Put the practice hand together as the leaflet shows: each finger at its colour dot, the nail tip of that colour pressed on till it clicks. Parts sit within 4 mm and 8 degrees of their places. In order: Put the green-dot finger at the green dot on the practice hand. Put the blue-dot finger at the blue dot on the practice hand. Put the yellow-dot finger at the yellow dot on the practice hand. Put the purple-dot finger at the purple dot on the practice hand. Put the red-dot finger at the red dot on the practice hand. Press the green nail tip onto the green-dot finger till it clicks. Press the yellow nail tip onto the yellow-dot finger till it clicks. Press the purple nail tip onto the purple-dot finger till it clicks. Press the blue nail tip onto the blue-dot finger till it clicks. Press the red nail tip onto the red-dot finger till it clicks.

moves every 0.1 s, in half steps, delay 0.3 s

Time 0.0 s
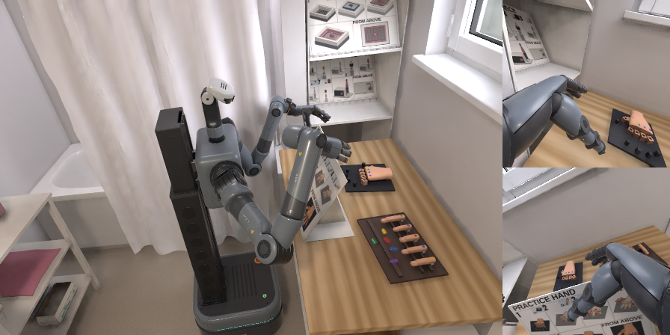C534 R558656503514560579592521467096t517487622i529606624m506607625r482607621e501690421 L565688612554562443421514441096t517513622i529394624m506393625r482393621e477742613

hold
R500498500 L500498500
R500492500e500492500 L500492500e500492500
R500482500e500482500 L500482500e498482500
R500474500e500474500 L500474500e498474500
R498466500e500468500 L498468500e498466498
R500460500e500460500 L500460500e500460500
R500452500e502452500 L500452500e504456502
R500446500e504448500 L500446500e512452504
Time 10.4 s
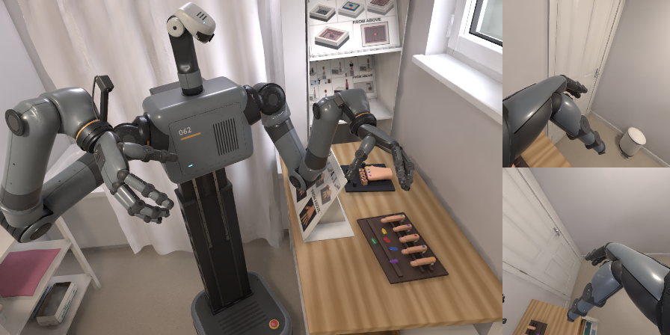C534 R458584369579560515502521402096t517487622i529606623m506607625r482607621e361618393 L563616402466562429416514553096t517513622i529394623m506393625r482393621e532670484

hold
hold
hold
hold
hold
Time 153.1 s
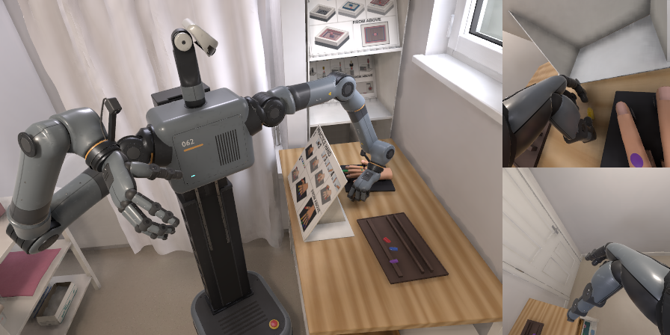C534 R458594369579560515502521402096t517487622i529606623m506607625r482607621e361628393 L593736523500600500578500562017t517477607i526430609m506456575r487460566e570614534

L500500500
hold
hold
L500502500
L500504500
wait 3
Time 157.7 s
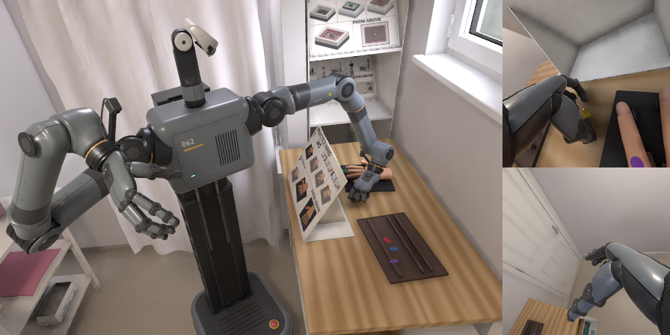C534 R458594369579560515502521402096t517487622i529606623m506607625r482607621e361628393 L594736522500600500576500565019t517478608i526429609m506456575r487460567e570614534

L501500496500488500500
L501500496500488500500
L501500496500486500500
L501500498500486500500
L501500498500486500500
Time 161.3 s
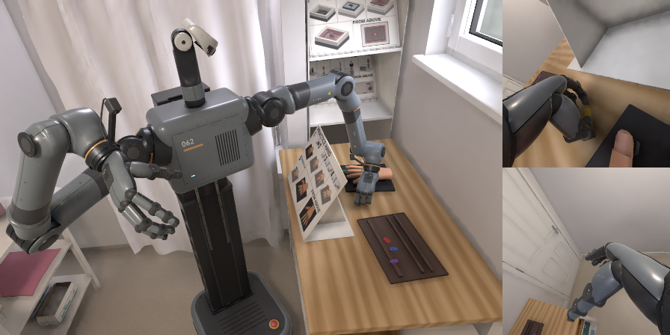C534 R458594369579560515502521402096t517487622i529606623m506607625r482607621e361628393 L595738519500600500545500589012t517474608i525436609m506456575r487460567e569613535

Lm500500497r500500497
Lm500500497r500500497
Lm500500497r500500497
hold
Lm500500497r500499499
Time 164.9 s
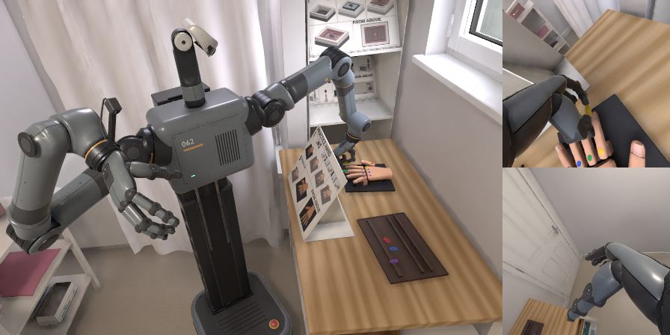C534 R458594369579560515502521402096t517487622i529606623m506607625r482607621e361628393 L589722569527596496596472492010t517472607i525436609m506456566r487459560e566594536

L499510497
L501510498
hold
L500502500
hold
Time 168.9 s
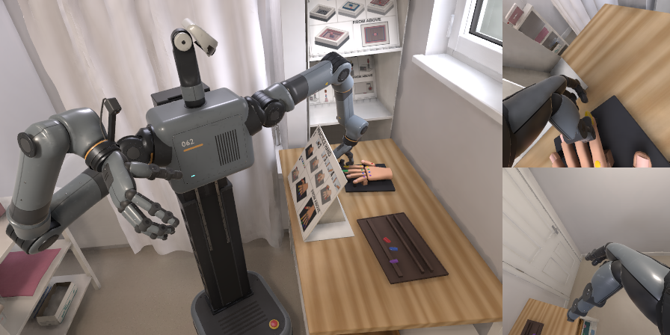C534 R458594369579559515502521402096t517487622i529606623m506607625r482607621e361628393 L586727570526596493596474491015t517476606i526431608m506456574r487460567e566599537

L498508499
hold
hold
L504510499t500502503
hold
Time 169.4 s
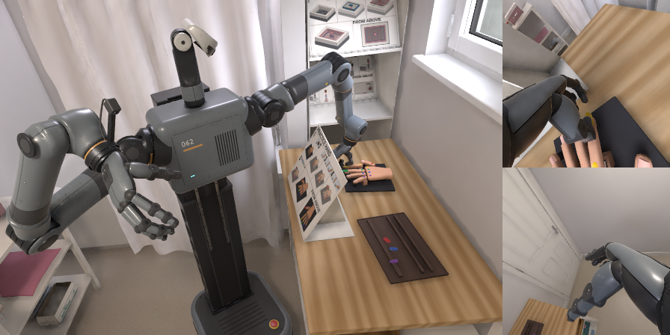C534 R458594369579559515502521402096t517487622i529606623m506607625r482607621e361628393 L586727571526596493596473491016t517476607i526431608m506456574r487460567e566599537

hold
L503486497t500506503i500497501
L504464489499498502500t501508503i501496500
L506452464501496504500t500504500
L506454432501494504500t500500498i500498500
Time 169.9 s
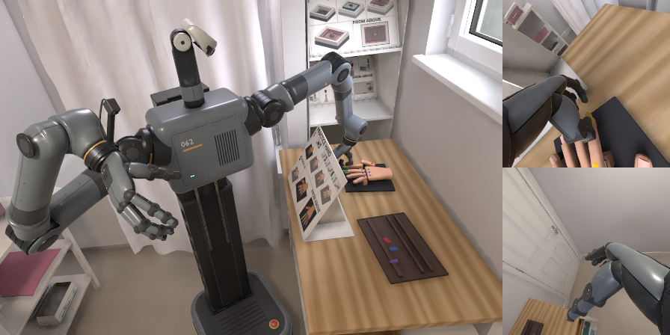C534 R458594369579559515502521402096t517487622i529606623m506607625r482607621e361628393 L586727571526596493596473491016t517476607i526431608m506456574r487460567e566599537

L510470408501492504500
L512490396500490506500
L513500393499490508500
L513502393499490508500
L513502393500492506500
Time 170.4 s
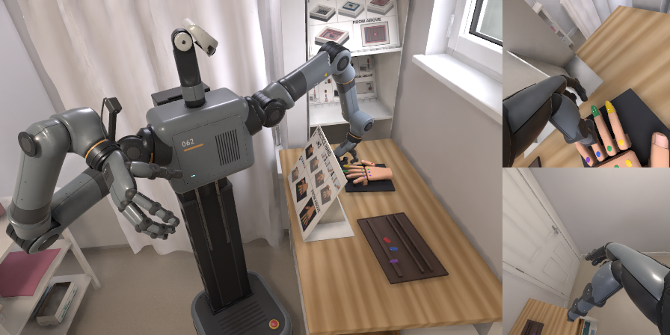C534 R458594369579560515502521402096t517487622i529606623m506607625r482607621e361628393 L587717557524597494597476495023t517481608i526427609m506456574r487460567e564588534

L510500394500492506500
L511498392500490506500
L511500392500490506500
L511502392500490506500
L512502394500490506500
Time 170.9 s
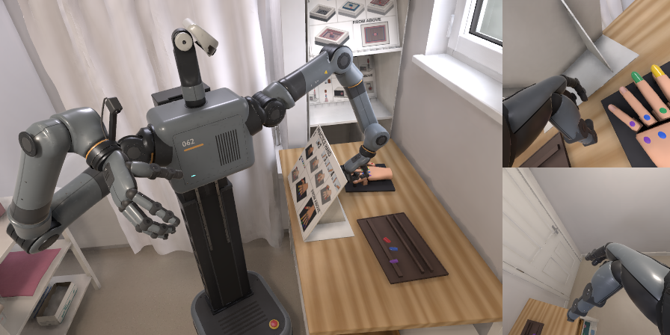C534 R459594369579560515502521402096t517487622i529606623m506607625r482607621e361628393 L590717531519598496598481502023t517481608i526427609m506456574r487460567e566589533

L512500394500490506500
L511500392500490506500
L511500392500490506500
L511500392498492506500e518550470
L511500392498492506500
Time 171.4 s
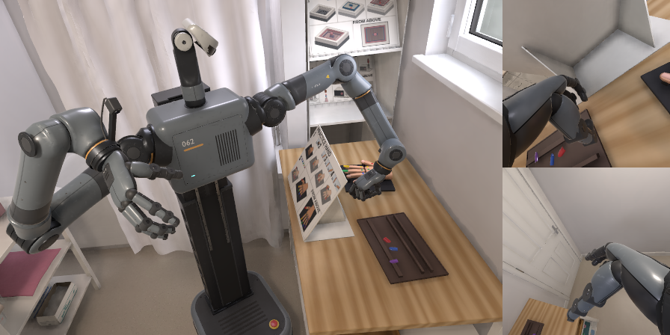C534 R458594369579560515502521402096t517487622i529606623m506607625r482607621e361628393 L593717499513599499598487512023t517481608i526427609m506456574r487460567e569599531

L511500392501490504500
L510500394501490504500
L510500394500492506500
L510504396500492506500
L510510402501492504500
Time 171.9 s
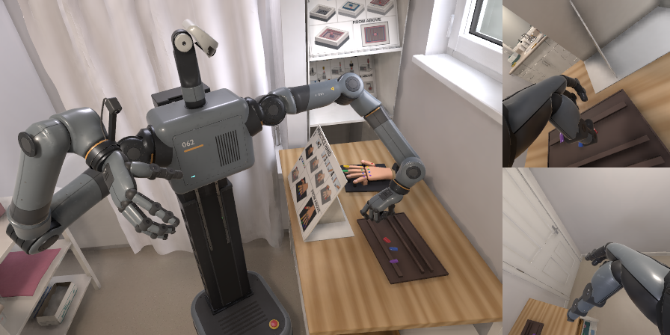C534 R458594369579560515502521402096t517487622i529606623m506607625r482607621e361628393 L596717469507600500598493521023t517481608i526427609m506456574r487460567e575614523

L510522415499492504500
L507532429499492502500
L505536442499494502500
L505534455499496502500
L504522476
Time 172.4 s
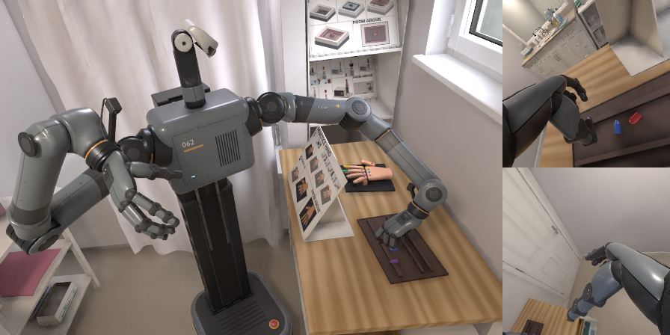C534 R458594369579560515502521402096t517487622i529606623m506607625r482607621e361628393 L599718444502600500596498527023t517481608i526427609m506456574r487460567e576630504

hold
L499500502499500497500
L499500502
hold
hold
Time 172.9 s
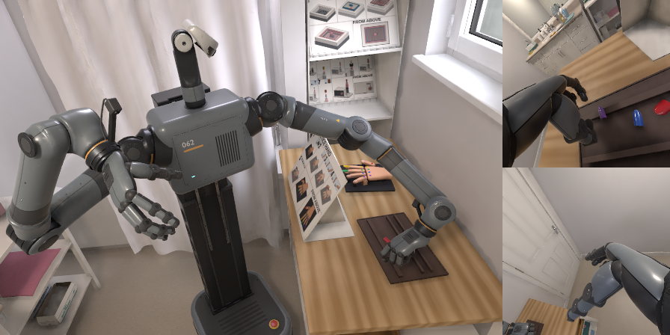C534 R458594369579560515502521402096t517487622i529606623m506607625r482607621e361628393 L600726432499600500595500531023t517481608i526427609m506456574r487460567e574638492

hold
L495516515500496500500
L490532528500494500500
L492534523
L497528509
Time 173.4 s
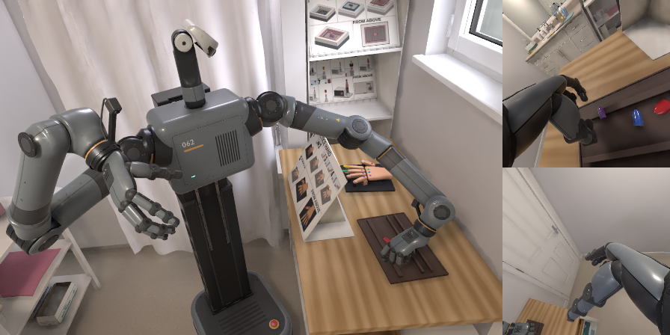C534 R458594369579560515502521402096t517487622i529606623m506607625r482607621e361628393 L600726432500600500595500531023t517481608i526427609m506456574r487460567e574638493

L499518502
hold
hold
hold
hold
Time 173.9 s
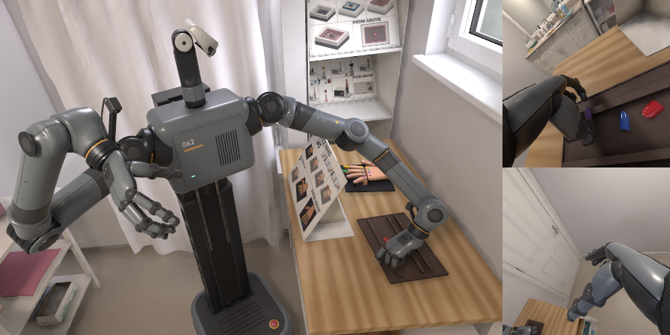C534 R458594369579560515502521402096t517487622i529606623m506607625r482607621e361628393 L598733436500600500594500534023t517481608i526427609m506456574r487460567e573641495

hold
L501500496500496500500
L501498496500492500500
hold
L500500500
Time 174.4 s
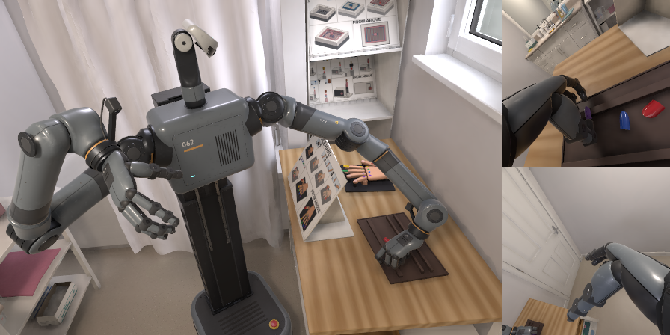C534 R458594369579560515502521402096t517487622i529606623m506607625r482607621e361628393 L598733436500600500594500534023t517481608i526427609m506456574r487460567e573641495

hold
hold
hold
Lt500495500i500505500
hold
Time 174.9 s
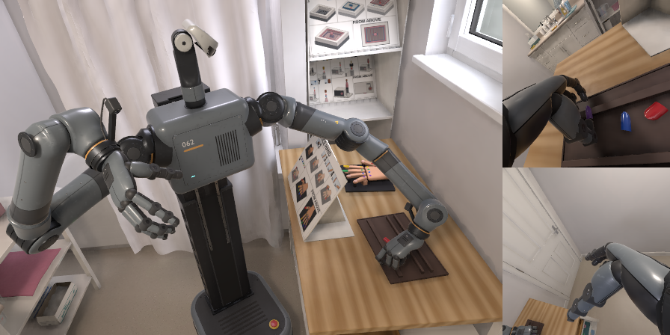C534 R458594369579560515502521402096t517487622i529606623m506607625r482607621e361628393 L599733436500600500593500537023t517481608i526427609m506456574r487460567e573641495

Li500505500
Lt500498500i500505500
Li500505500
Lt500498500i500505500
Lt500497500i500505500
Lt500496500i500503500
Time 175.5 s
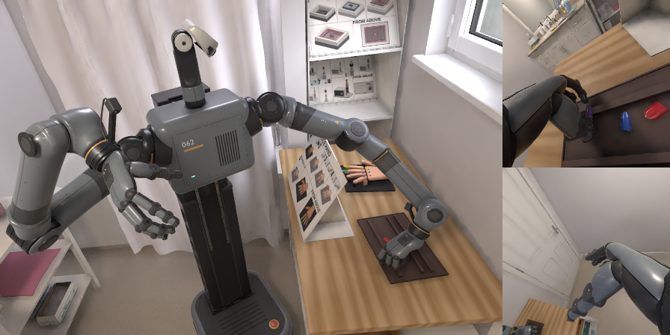C534 R458594369579560515502521402096t517487622i529606623m506607625r482607621e361628393 L599733436500600500593500537015t517476608i526433609m506456574r487460567e573641495

Lt500499499i500502499r500500499
Lt501498498i500503497m500500497r500500497
hold
Lt501496499i500504499m500500497r500500497
Lm500500497r500500497
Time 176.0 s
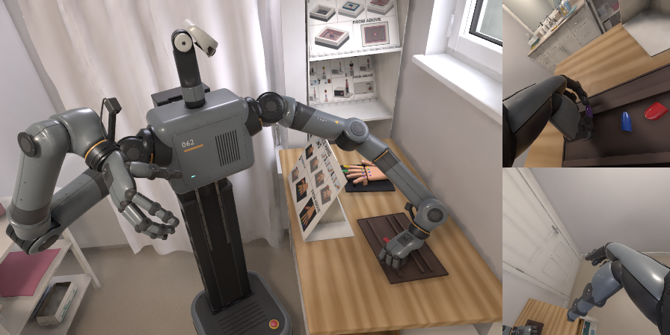C534 R458594369579560515502521402096t517487622i529606623m506607625r482607621e361628393 L599733436500600500593500537011t517474608i525437610m506456574r487460567e573641495

Lt500497499m500500497r500500497
Lm500500497r500500497
hold
L500500500m500500498r500499498
hold
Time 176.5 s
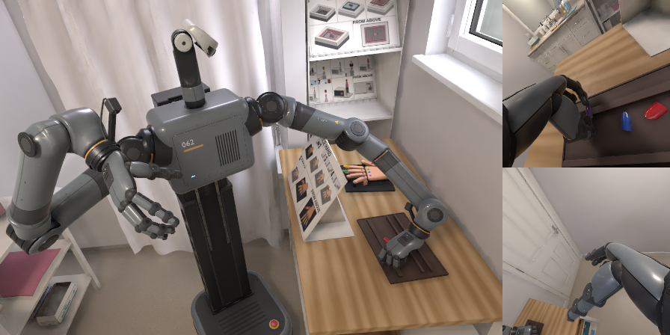C534 R458594369579560515502521402096t517487622i529606623m506607625r482607621e361628393 L599733436500600500593500537010t517473608i525437609m506456570r487460562e573641495

hold
L500490500
L499474502
L500448513500498500500
L498430531501498498500
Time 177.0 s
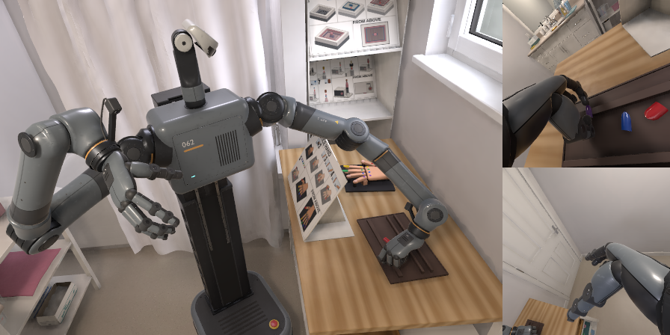C534 R458594369579560515502521402096t517487622i529606623m506607625r482607621e361628393 L599733436500600500593500537010t517473608i525437609m506456567r487459559e573641495

L496440562502496494500
L492464592504494495500
L492484607504494495500
L491496609504494493500
L491500609504496493500
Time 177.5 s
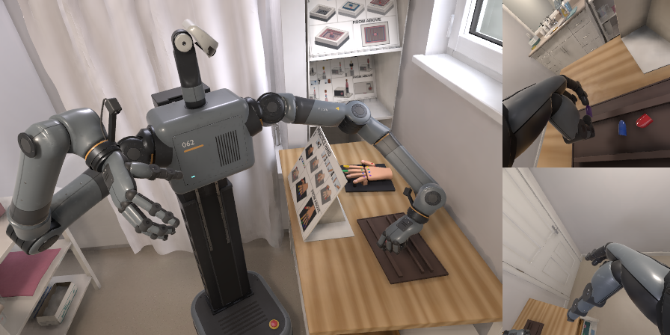C534 R458594369579560515502521402096t517487622i529606623m506607625r482607621e361628393 L598720443503600501592497539010t517473608i525437610m506456567r487459559e576629508

L491500609504496495500
L491500609504494495500
L490500611504494493500
L492500611504494493500
L493500609504494493500t502498499i500506497r500499500
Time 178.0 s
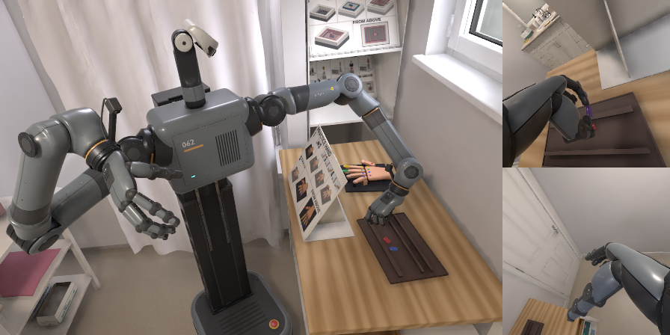C534 R458594369579560515502521402096t517487622i529606623m506607625r482607621e361628393 L596718470509599505590490542010t517473608i525437610m506456567r487459559e573612527

L491500609504496493500
L491500609504496493500
L491500609504494493500t501498499m500500499
L491500609504494493500
L490502606504496493500
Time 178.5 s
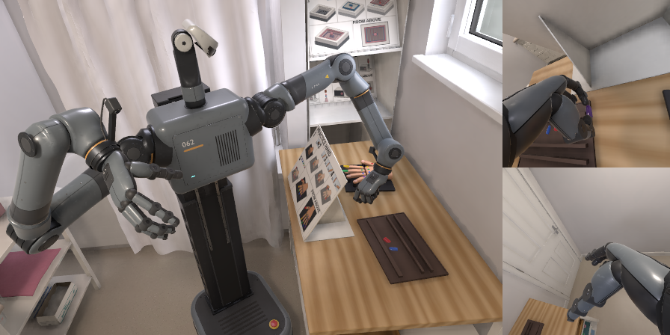C534 R458594369579560515502521402096t517487622i529606623m506607625r482607621e361628393 L594718503516598509586482547010t517473608i525437610m506456567r487458559e568596532

L492506601504496493500
L494516580504496493500
L497524558504498495500
L496518530
hold
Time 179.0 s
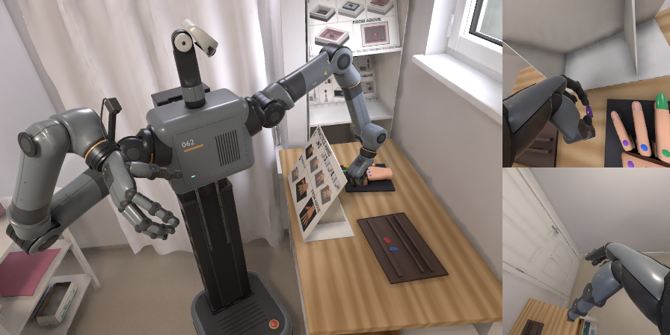C534 R458594369579560515502521402096t517487622i529606623m506607625r482607621e361628393 L591719532521597514582475551010t518473608i525437609m506456566r487458559e565589532

L500500500
hold
hold
hold
hold
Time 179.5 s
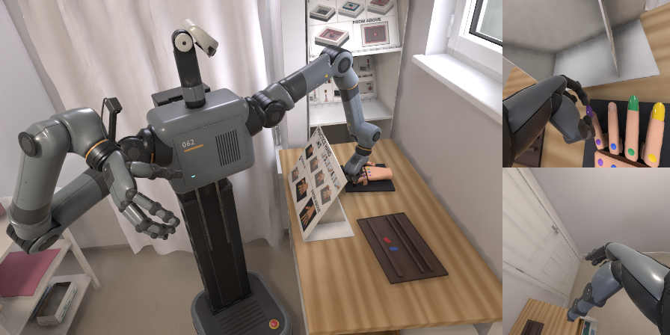C534 R458594369579560515502521402096t517487622i529606623m506607625r482607621e361628393 L591723540523596515581472551010t518473608i525437609m506456566r487458559e566591534

L502504501499502497500
L504506501497502497500
L502510501496502499500
L500510500
L499512497
L501510498
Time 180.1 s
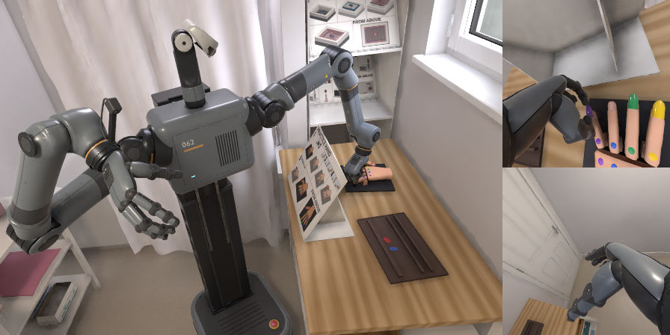C534 R458594369579560515502521402096t517487622i529606623m506607625r482607621e361628393 L591723540524596514581472551010t518473608i525437609m506456566r487458559e566591534

L501506498
hold
hold
hold
L500502500
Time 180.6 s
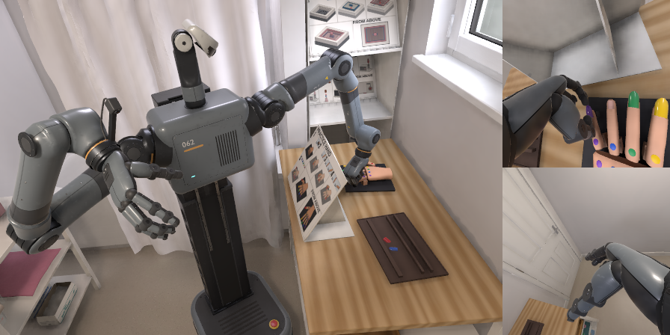C534 R458594369579560515502521402096t517487622i529606623m506607625r482607621e361628393 L592726540525596513582472551010t518473608i525437609m506456566r487458559e566594534

L500504500
hold
hold
hold
Lt500498499i500502499
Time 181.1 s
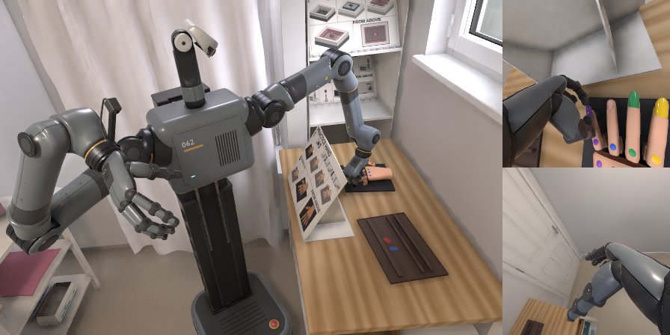C534 R458594369579559515502521402096t517487622i529606623m506607625r482607621e361628393 L592726540525596513582472550010t518474608i525438609m506456566r487458559e566594534

L500502500t500500501i500501500
Lt500501500i500499500
Lt500502500i500498500
Lt500503500i500497500
Lt500504500i500496500
Lt500505500
Lt500503500i500497500
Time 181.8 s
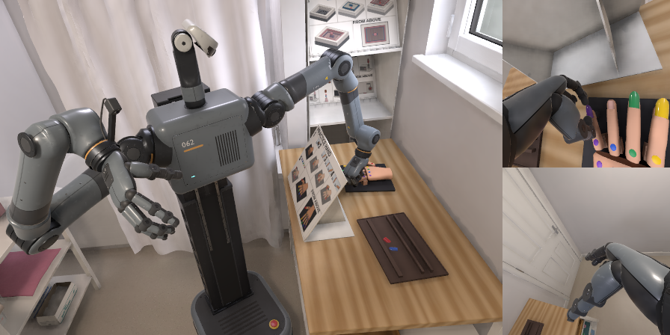C534 R458594369579560515502521402096t517487622i529606623m506607625r482607621e361628393 L591726539525596513582472550012t518475608i525436609m506456566r487458559e566594534

Lt500499500i500498500m500500503r500501503
Li500498500m500500506r500501505
Lt500498499m500500506r500501505
L500498500m500500505r500501504
L498494499m500500503
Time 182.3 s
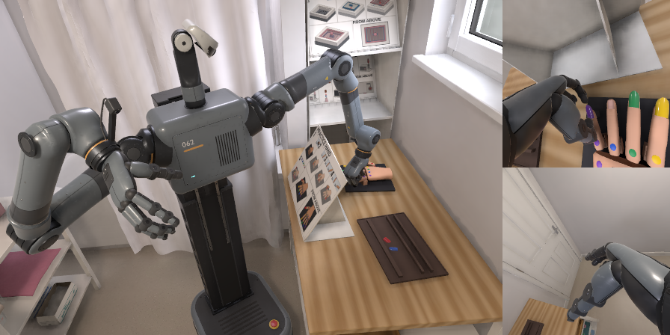C534 R458594369579560515502521402096t517487622i529606623m506607625r482607621e361628393 L592726540525596513582472550018t518479608i526432609m506456566r487458560e566594534

L492492499t500499500m500500502r500500502
L487494500
L485498499m500500501
L489506501
L494512500
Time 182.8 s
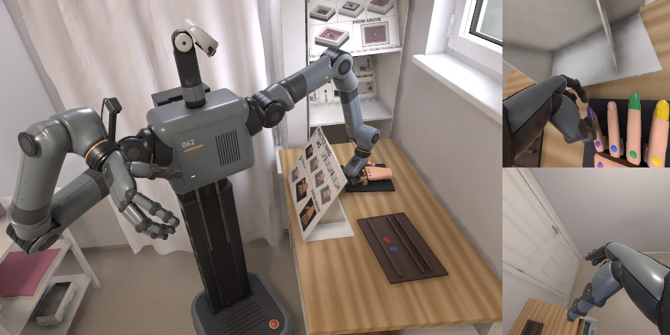C534 R458594369579560515502521402096t517487622i529606623m506607625r482607621e361628393 L590725539525596513582472550017t518477608i526431609m506456574r487460566e566593534

L498514499
L500512500
L500510500
L500510500
L498510499
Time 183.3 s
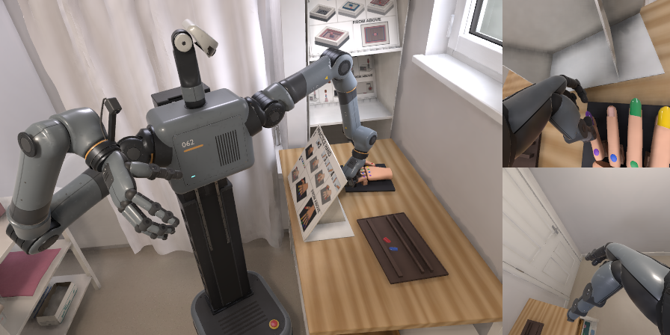C534 R458594369579560515502521402096t517487622i529606623m506607625r482607621e361628393 L589727540525596513582472550016t518476607i526431609m506456575r487460566e566593534

L496510499t499501502
hold
L500510500
Lt500501503
L501510498
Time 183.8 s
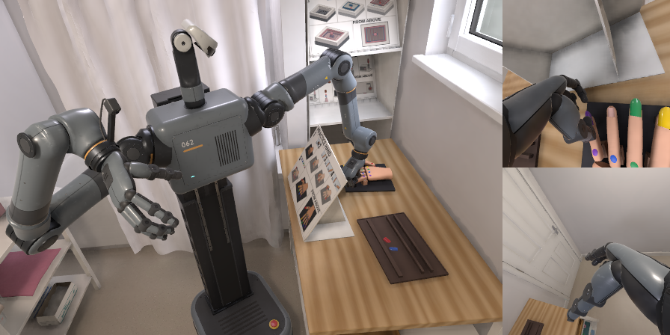C534 R458594369579559515502521402096t517487622i529606623m506607625r482607621e361628393 L588727539525596513581471550016t517476606i526431609m506456575r487460566e566594534

hold
Lt500502503
Lt500502504
L504504499
L509494499
L518492496
L525500489
